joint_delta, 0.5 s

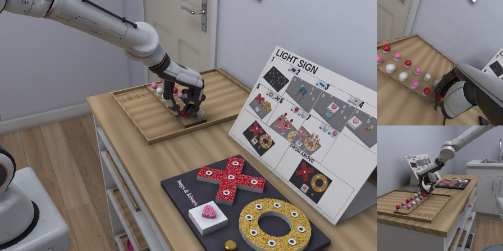R joints -8 8 115 -35 27 34, 644 63 48, 0 0 -100, 99 -17 0, 15, tips 21 49 175, 33 85 177, 9 86 177, -14 59 84, -30 57 76. Torso joints 386. Base. Camera 51 -742 639, 51 67 -54, 79 -61 0

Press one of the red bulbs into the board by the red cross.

R500500500499499501485t501513496i499495499m500494498r500502495l500501497 B500500500
